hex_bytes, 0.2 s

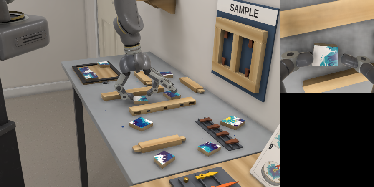R 1 513 1148, 15 99 2, 98 -15 15, 48, tips 0 -37 158, 30 125 157, 0 35 161, -30 125 157. Base. Camera 1355, 0 40 92, 100 0 0

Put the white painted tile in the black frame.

8017F3867800800800AEB800800800800800800800800800800800800800800800
